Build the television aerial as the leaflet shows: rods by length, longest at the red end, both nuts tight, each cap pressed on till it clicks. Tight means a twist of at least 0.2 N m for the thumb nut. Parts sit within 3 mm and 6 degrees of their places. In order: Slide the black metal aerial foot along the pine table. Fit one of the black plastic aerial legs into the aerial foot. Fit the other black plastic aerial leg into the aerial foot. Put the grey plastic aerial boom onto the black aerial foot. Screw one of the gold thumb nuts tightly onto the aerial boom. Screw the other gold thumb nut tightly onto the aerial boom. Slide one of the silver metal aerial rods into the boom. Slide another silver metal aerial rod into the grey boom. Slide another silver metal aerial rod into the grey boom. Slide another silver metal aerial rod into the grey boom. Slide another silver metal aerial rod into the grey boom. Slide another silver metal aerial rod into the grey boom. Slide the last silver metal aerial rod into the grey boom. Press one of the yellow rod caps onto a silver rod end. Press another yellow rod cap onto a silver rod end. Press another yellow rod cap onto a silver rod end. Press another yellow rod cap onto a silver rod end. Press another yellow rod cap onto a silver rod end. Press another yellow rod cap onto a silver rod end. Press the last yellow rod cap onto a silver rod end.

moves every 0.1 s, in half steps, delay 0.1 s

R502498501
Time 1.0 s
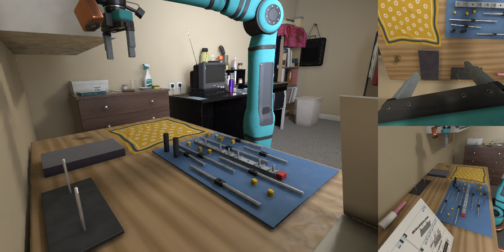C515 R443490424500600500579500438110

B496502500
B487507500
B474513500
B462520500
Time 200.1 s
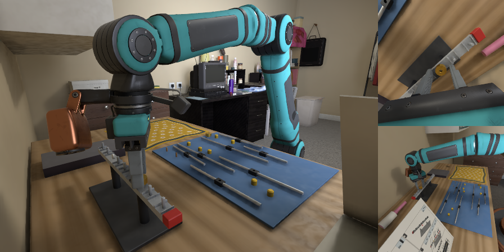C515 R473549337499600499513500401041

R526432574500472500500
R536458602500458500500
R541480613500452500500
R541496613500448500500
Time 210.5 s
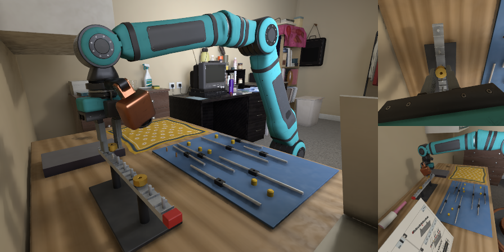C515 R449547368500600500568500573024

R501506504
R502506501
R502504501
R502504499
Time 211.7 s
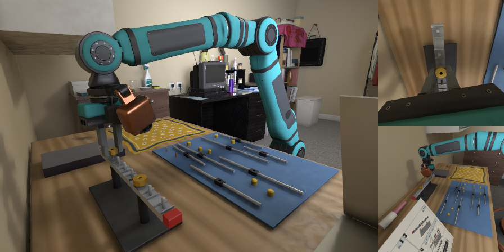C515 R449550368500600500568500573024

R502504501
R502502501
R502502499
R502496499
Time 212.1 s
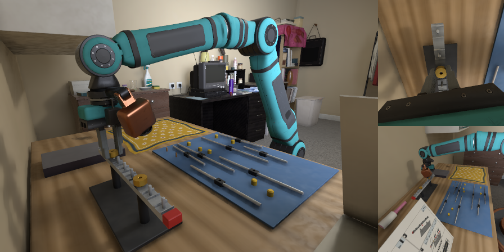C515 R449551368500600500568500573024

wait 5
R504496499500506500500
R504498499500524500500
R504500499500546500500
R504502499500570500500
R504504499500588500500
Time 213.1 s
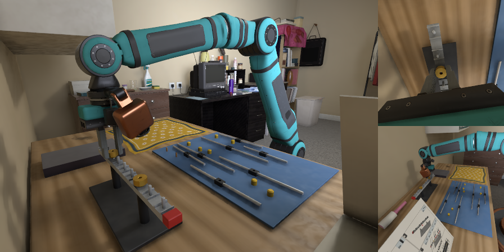C515 R449551368500600500577500564024

R504502499500600500500
R504502499500604500500
R504502499500606500500
R502502499500608500500
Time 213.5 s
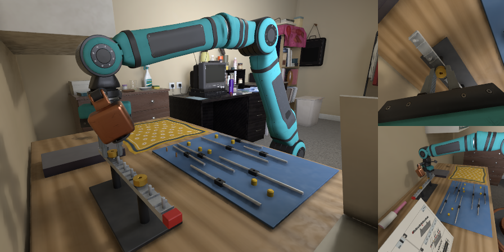C515 R449551368500600500598500520024

R502500499500608500500
R502500499500608500500
R502502499500608500500
R502502499500608500500
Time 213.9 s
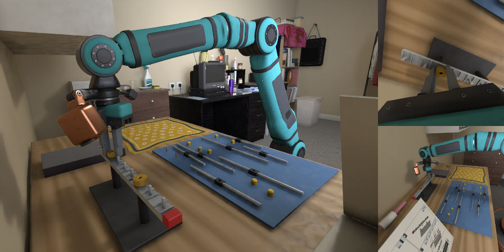C515 R449551368500600500594500465024

R502500499500608500500
R502500499500608500500
R502502499500608500500
R502502499500608500500
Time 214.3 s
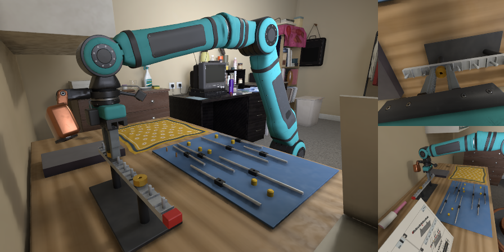C515 R449551368500600500562500421024

R502500499500608500500
R502500499500608500500
R502500499500608500500
R502502499500608500500
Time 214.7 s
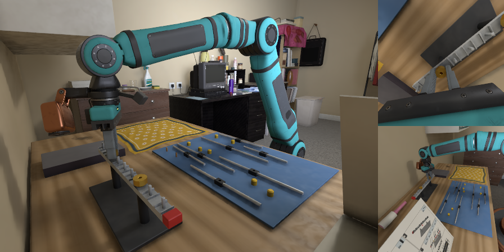C515 R449551368500600500511500401024

R502502499500608500500
R502500499500608500500
R502500499500608500500
R502500501500608500500
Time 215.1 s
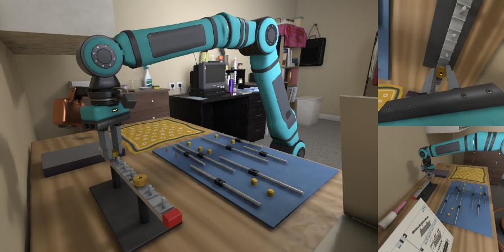C515 R449551368500600500457500410024

R502502501500608500500
R502502501500608500500
R502500501500608500500
R502500501500608500500
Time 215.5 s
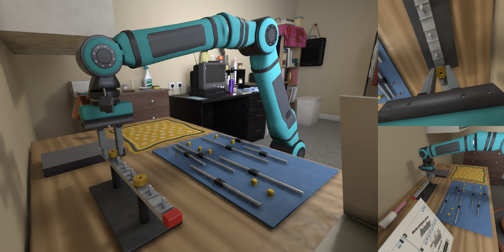C515 R449551368500600500416500446024

R502500501500608500500
R502500501500608500500
R502502501500608500500
R502500501500606500500
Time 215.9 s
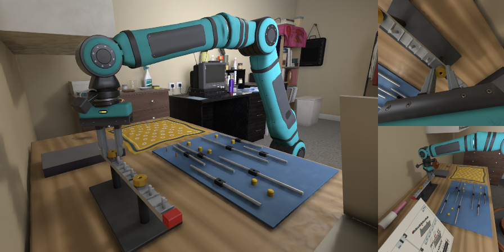C515 R448551368500600500400500498024

R502500501500594500500
R502500501500578500500
R502500501500552500500
hold
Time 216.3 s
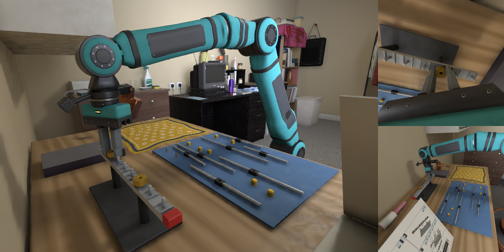C515 R448551368500600500410500544024

hold
hold
hold
hold
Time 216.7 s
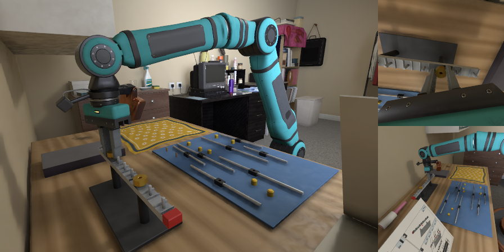C515 R448551368500600500414500551024

R504500501500500500506
hold
hold
hold
hold
R502500501
hold
hold
R502500501500500500506
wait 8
R502496501500500500515
R502496501500500500514
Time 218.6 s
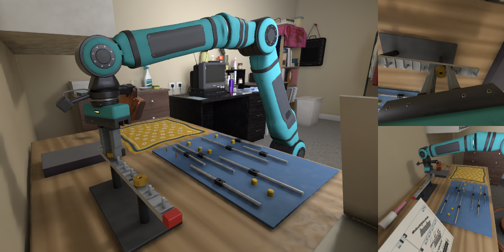C515 R448551368500600500414500551025

hold
R502496499
hold
hold
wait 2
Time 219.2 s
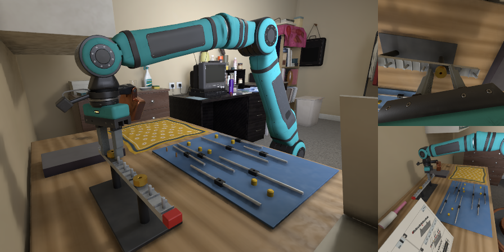C515 R448551368500600500414500551039

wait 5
R504496501
hold
hold
hold
hold
R504496499500482500500
R502496499500456500500
R502496499500432500500
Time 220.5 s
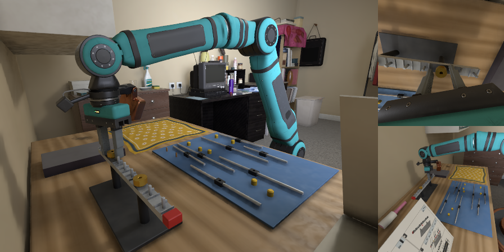C515 R449551368500600500414500550039

R502498499500418500500
R502498501500412500500
R502496501500412500500
R502496501498410501500
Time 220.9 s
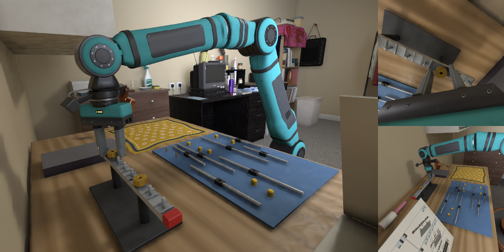C515 R448551368501600500401500515039

R502496499498412501500
R502496499498410501500
R502496499500412500500
R502498501501410502500
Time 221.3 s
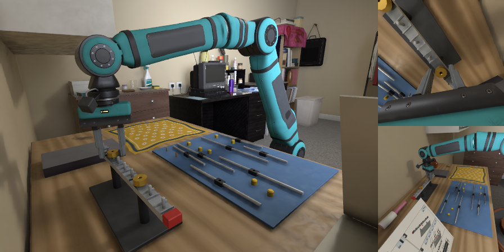C515 R448551368501600500405501470039

R502498501501410502500
R502498501500410500500
R502496501500410500500
R502496499500412500500
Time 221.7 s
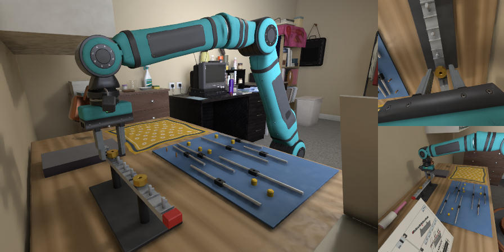C515 R448551368500600500429500430039

R502496499498412501500
R504496499498412501500
R502496501498410501500
R502496501500410500500
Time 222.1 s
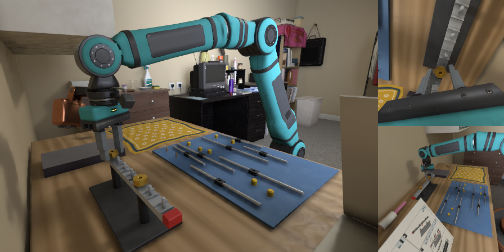C515 R448551368501600500467500405039

R502496501500410500500
R502498501500410500500
R502498499500410500500
R502498499500412500500
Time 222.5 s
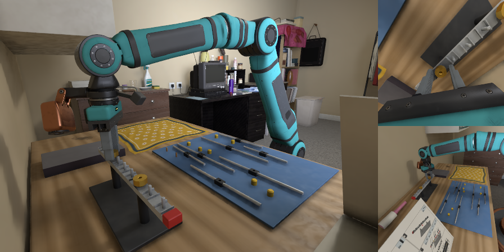C515 R448551368501600500514500401039

R502496499500412500500
R502496501500412500500
R502496501498410501500
R502496501498410499500
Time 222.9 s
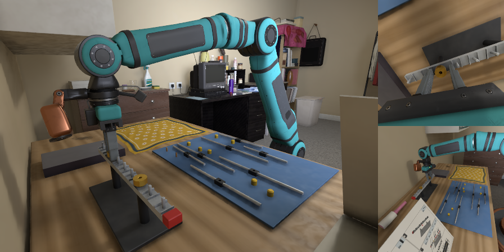C515 R449551368500600501556500417039

R502498501499428498500
hold
R502498501500478500500
hold
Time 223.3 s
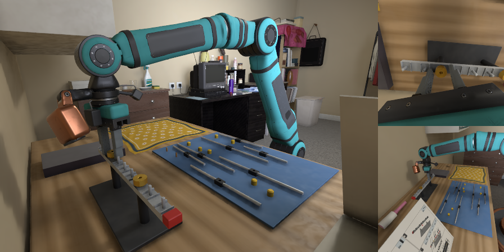C515 R449551368501600501584500446039

hold
R502496499
hold
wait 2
R502496501500500500497
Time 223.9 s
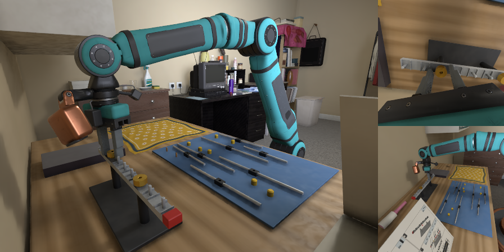C515 R449551368501600500586500449039

hold
R502496501500500500497
hold
R504498499500500500497
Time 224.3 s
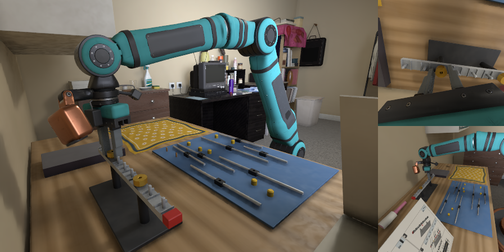C515 R449551368501600500586499449033

hold
R504498499500500500497
hold
R502496501501500502497
